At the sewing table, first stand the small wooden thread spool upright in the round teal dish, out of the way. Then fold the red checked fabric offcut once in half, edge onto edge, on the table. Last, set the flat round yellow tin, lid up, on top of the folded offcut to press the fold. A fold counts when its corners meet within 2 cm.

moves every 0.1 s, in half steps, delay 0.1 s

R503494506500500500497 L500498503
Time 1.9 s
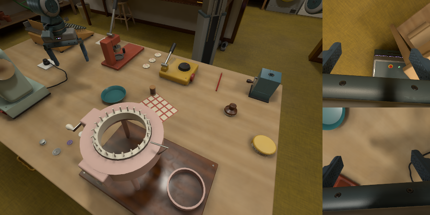C549 R404595399500600500404500473110e445496467 L703589369500600500404500473110e680555454

R517500502500504500500
R538510497503512500493
R569522490506522500500
R595534482508532500495
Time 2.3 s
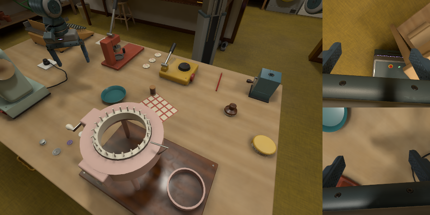C549 R407596398500600501403500476103e445497468 L703589369500600500404500473110e680555454

R618540475510538501500
R632544472511542502495
R638542474511544502500
R641538477510546501494
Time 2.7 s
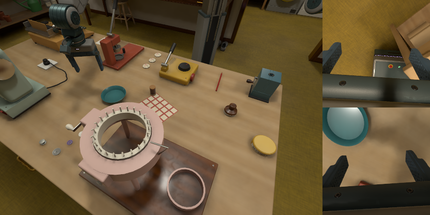C549 R424603394501600507400501496093e447510470 L703589369500600500404500473110e679555454

R641534483508548500500
R641530488506550500494
R641526494506550500500
R640524498506550497495
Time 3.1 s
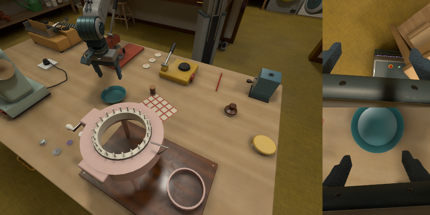C549 R446609390503599511402500522081e452525470 L703589369500600500404500473110e680555454

R640520501506550497500
R642520503506550497495
R639520506506546497500
R633520509506542497500
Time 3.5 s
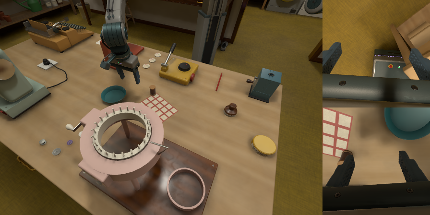C549 R467613390507599513412500547071e457536471 L703589369500600500404500473110e679555454

R618522511503532497500
R598520514
R569516514
R540508510
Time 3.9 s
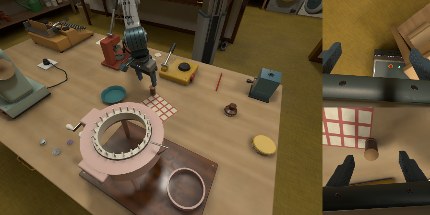C549 R485617391510599513421500561071e464547472 L703589369500600500404500473110e679555454

hold
hold
hold
hold
hold
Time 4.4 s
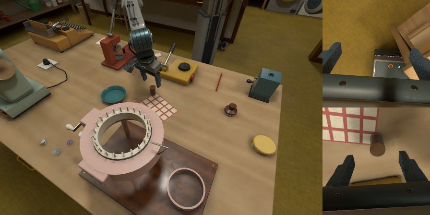C549 R488618391511599513421500561071e466550472 L703589369500600500404500473110e679555454

hold
R502496504
R502494504
hold
R502494504
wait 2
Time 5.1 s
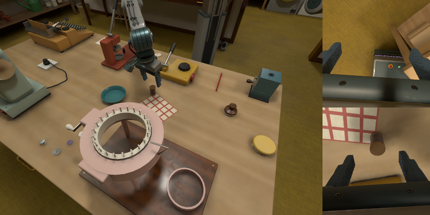C549 R488618391511599513421500561071e466549472 L703589369500600500404500473110e679555454

hold
R500520506501500501495
R500542508501500501491
R503562511
R505570513500500500495
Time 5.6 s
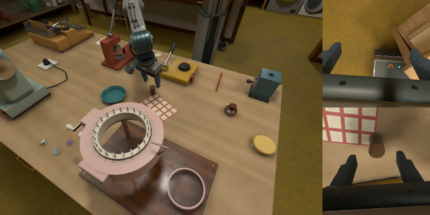C549 R488622392510598514421500561062e467551473 L703589369500600500404500473110e679555454

R506568511
R506562511
R506542508
hold
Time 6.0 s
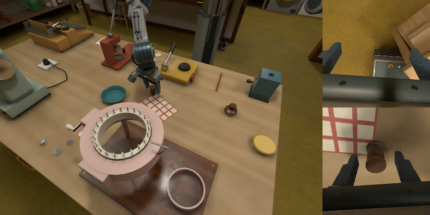C549 R489632393511598514421500561058e473557474 L703589369500600500404500473110e679555454

hold
R500500503500500500460
R500498503500500500460
R500496503500500500460
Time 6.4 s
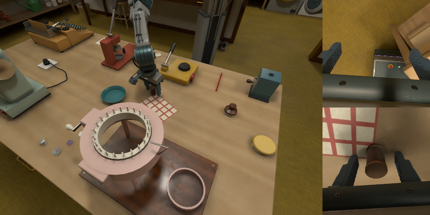C549 R489635394511598514421500561058e475559474 L703589369500600500404500473110e679555454

R500496503500500500460
R500496503500500500471
hold
R501494501
R501482501
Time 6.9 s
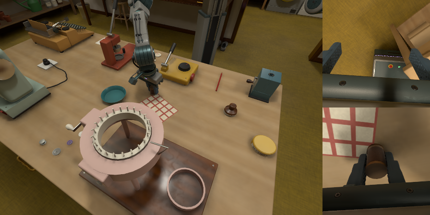C549 R489635394511598514421500561028e475559474 L703589369500600500404500473110e679555454

R500466503
R493448502
R487438502
R482440499
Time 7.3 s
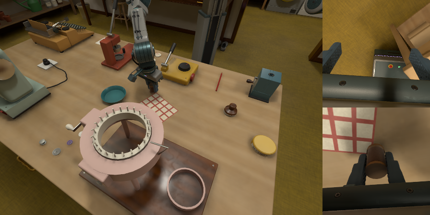C549 R489630394511598514421500561028e472557474 L703589369500600500404500473110e679555454

R480450501
R486468501
R492482500
hold
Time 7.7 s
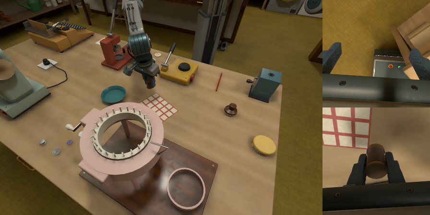C549 R486623394511598514421500561028e467551474 L703589369500600500404500473110e679555454

R499494501
hold
hold
R477496501499502501500
R453494498499504501500
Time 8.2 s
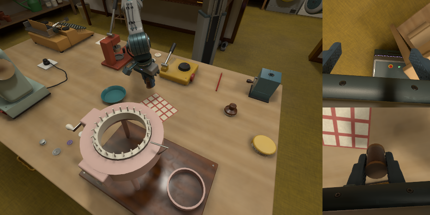C549 R486622393511598514421500561028e466550474 L703589369500600500404500473110e679555454

R419494493499506501500
R393494492500508500500
R374494490500510500500
R365494490499510501500
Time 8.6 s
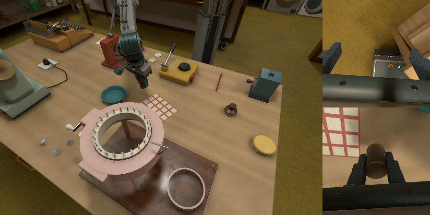C549 R476622393511598514422500563028e463545473 L703589369500600500404500473110e679555454

R361492489499510501500
R366496489499510501500 L503498503
R386510491499510501500
R412528495
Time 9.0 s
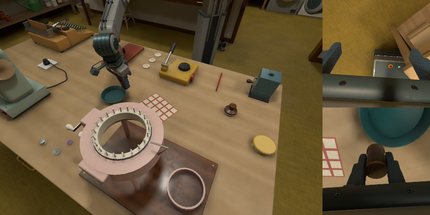C549 R454622391512598513426500567028e460539469 L703589369500600500404500473110e679555454

R445544498
R473552500
R490548502
R499540501499500501532
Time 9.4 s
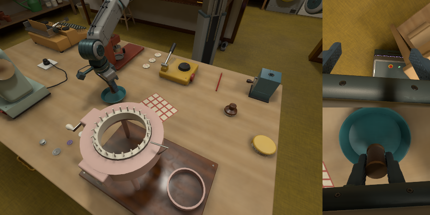C549 R443628390512598512428500570028e463542465 L703589369500600500404500473110e680555454

R503526503
hold
hold
hold
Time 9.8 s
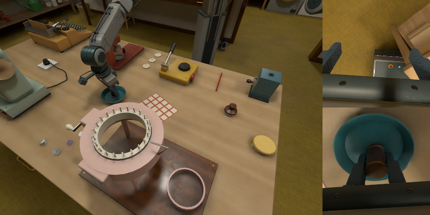C549 R443633390512599512428500570039e467546463 L703589369500600500404500473110e680555454

hold
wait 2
R500492503 L500492503
R500478503e505484494 L500478503e500480497
R500458503e505466494 L500460503e500460497
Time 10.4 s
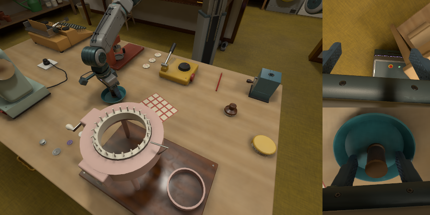C549 R443633390512599512428500570060e467546463 L703589369500600500404500473110e680555454

R500442503e504448496 L501444501e500444497
R502436504e504444496 L502438504e500438497
R502438504e505444494 L502440504e500438497
R503452503e507456493 L502454504e500450497
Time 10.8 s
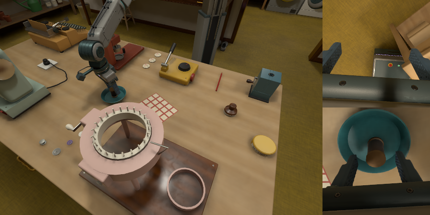C549 R442627390512599512428500570060e466539463 L703582369500600500404500473110e680549454

hold
L501488501
hold
hold
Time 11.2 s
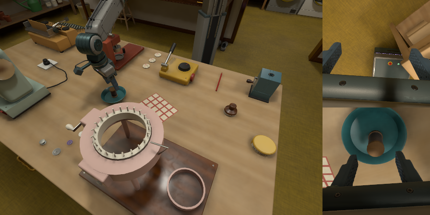C549 R443621390512599512428500570060e467534462 L703577370500600500404500473110e680543454

R500494503
hold
hold
R523492502499492501504
R547488499496482502513
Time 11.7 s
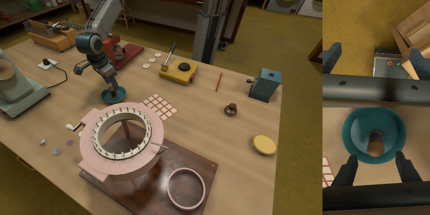C549 R443621390512599512428500570060e467533463 L703577369500600500404500473110e680543454

R578486498493470502500
R602486499492460503522
R617492499492454503500
R626500499490452502511
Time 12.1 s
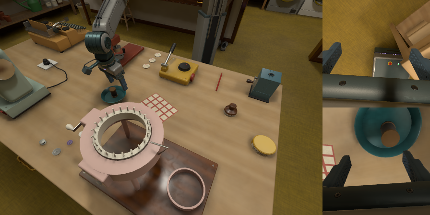C549 R452620389509599510420501560084e466534467 L703577369500600500404500473110e680543454

R629512496490450502500
R629520496490450502510
R626524493489452503500
R622526495489454503505
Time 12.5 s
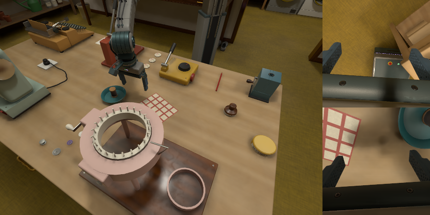C549 R471621388505600508407502536105e470541471 L703577369500600500404500473110e680543454

R605522496490460502500
R585518496493468502500
R554510498496478502500
R530504500
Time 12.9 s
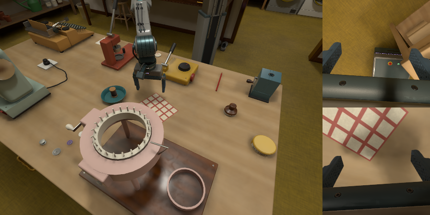C549 R488626387502600503401502514110e479550473 L703577369500600500404500473110e679543454

hold
hold
hold
hold
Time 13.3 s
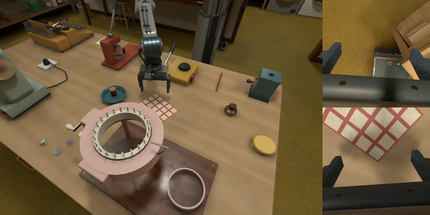C549 R492627386501600502400501509110e481552473 L703577369500600500404500473110e679543454

R501514501
R501532501499502499500
R501544501
R501546501
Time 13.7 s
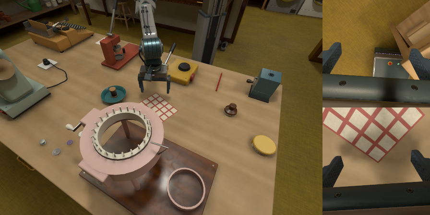C549 R492629386502600502400501509110e482552473 L703577369500600500404500473110e679543454

R500536500
R501528501
R503518500
R503512500
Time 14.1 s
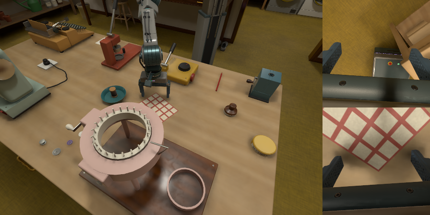C549 R492635386502600502401502510110e486555472 L703577369500600500404500473110e679543454

hold
hold
hold
hold
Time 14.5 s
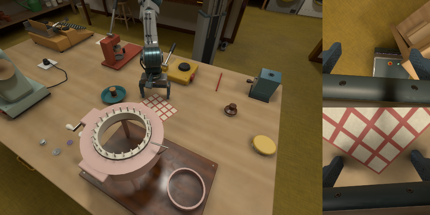C549 R492637386501600502401501510110e487556472 L703577369500600500404500473110e679543454

R504500498
R508502494
R512502490499498499500
R516500485
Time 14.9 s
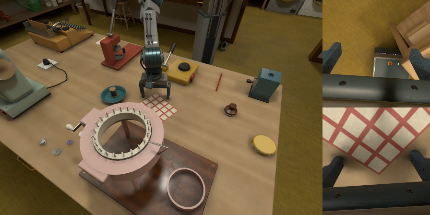C549 R492637386501600502401501510110e487556471 L703577370500600500404500473110e679543454

R519492479498504493500
R522482474497510489500
R519470471496520480500
R516460471495526473500
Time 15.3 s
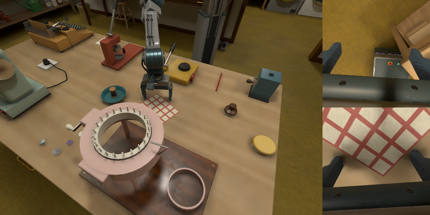C549 R495636382504600501401504513110e489556469 L703577369500600500404500473110e679542454

R510458474493532469500
R508460477491534465500
R503464479490536464500
R501466479487536464500
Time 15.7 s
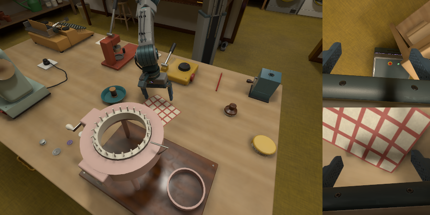C549 R496630378520598495406520529110e485553468 L703577369500600500404500473110e679543454

R498470482486536465500
R495472485484536464500
R492474488482536464500
R490476491479536464500
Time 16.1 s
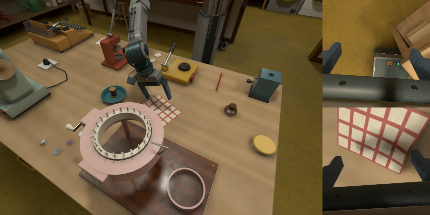C549 R496626374536592482419540543110e478548470 L703577369500600500404500473110e679543454

R488480492477534466500
R488480492476534464500
R490484493475532466500
R490484493473532467500
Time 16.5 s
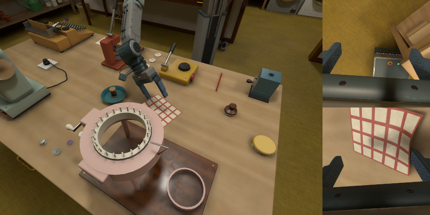C549 R494624373547580464438560551110e473545476 L703577369500600500404500473110e679543454

R493488493472530471500
R497490492472528477500
R502496491478520485500
R507500490
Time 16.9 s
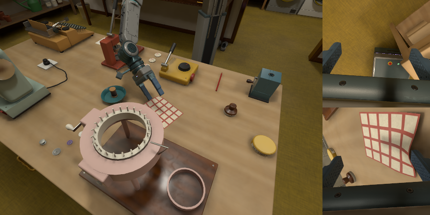C549 R493622371551566445456575549110e470544482 L703577369500600500404500473110e680543454

R508502491
hold
hold
hold
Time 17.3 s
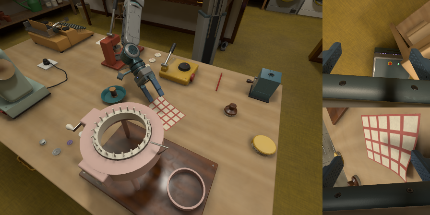C549 R494623370551563441459578547110e472546482 L703577369500600500404500473110e680542454

R502496504
hold
hold
R503498506505494507500
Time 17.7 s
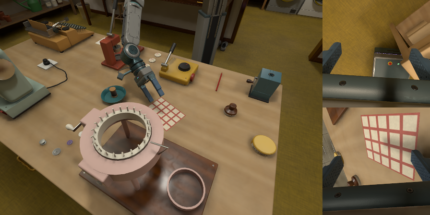C549 R494623370551563441459578547110e472546483 L703577369500600500404500473110e679543454

R506500508508486515500
R509502511512478525500
R509504514515472530500
R511504515516468533500
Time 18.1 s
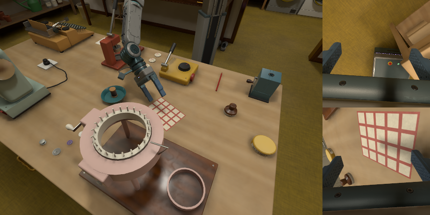C549 R495624371550569448449572547110e472545482 L703577369500600500404500473110e679543454

R509504517517468535500
R509504517517468535500
R508504515518468536500
R508502515518466536500
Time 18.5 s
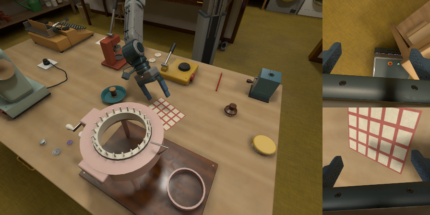C549 R496625373544582463430557543110e473546478 L703577369500600500404500473110e679543454

R506502517517466538500
R505500515517466538500
R505502515518468536500
R506502514518468536500
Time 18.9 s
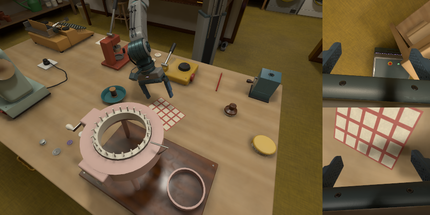C549 R497626375532592478413537533110e476548475 L703577369500600500404500473110e679543454

R506500514518468536500
R505500515518466536500
R505500515517466535500
R503498514516470533500
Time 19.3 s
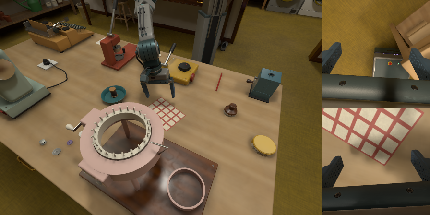C549 R498626377516598493403517519110e482551470 L703577369500600500404500473110e679543454

R503498511512474528500
R503496508509484519500
hold
hold
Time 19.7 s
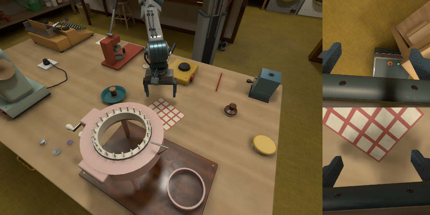C549 R498627378503600501400503507110e488555467 L703577369500600500404500473110e679543454

hold
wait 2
L502500504
Re500506497 L502506504e501506499
Re496512496 L502514504e501514499
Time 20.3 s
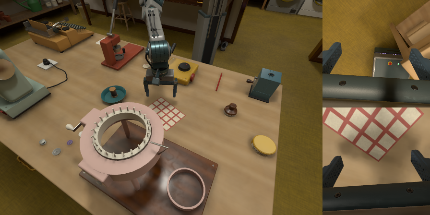C549 R499627379502600502400502507110e489555467 L703577369500600500404500473110e679543454

Re489520498 L500524503e501524496
R500494503e486526498 L501532501e501532496
Re481532497 L501540501e501540496
Re479534497 L501546501e501546496
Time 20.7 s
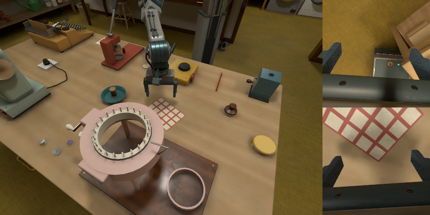C549 R499627379502600502400502507110e487558467 L703580369500600500404500473110e679546454

Re479536497 L500550503e500550497
R501496501e479536494 L500550503e500552497
R501496501e480536492 L502550504e501550499
Re481534494 L502546504e501546499
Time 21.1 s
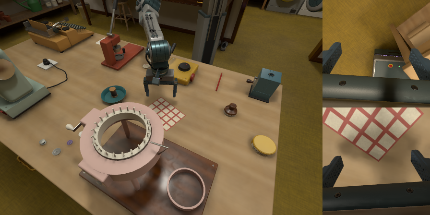C549 R499626379502600501400502507110e483563467 L703588369500600500404500473110e679554454

R501498501e484528494 L503540503e501540499
Re490524493 L501532501e500532497
L501522501e500520497
hold
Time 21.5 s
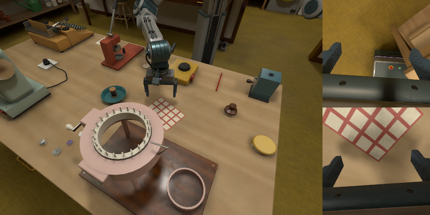C549 R499627379502600502400502507110e480567467 L703595369500600500404500473110e679561454

hold
hold
R500500503
R500516503500498500500
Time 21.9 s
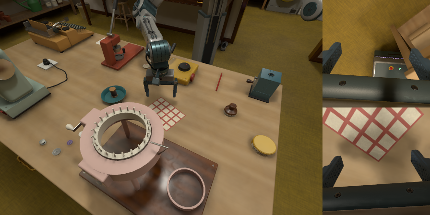C549 R499627379502600502400502507110e479568467 L703597369500600500404500473110e679562454

R501534501
R501544501
R501546501500498500500
R501538501
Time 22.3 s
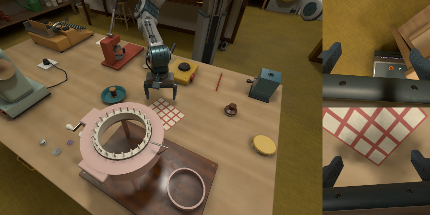C549 R499632378502600502400502506110e481570467 L703597369500600500404500473110e679562454

R500530503
R501520501
R501514501
R506506497
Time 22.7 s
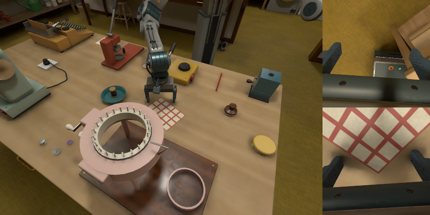C549 R498637378502600502400502505110e484572467 L703597369500600500404500473110e679562454

R510504493 L500498503
R514504488
R519500485
R520492481498502493500
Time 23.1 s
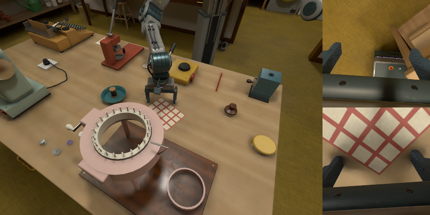C549 R499637378500600502400500506110e486573466 L703597370500600500404500473110e679562454

R522482479498506487500
R519470477498512479500
R515460478497516470500
R512456478496520463500
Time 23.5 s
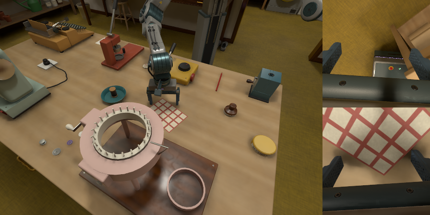C549 R502635374507600501401507510110e487573463 L703597369500600500404500473110e679563454

R510454480494524459500
R509456478491526456500
R506456479491526456500
R506458479490526455500
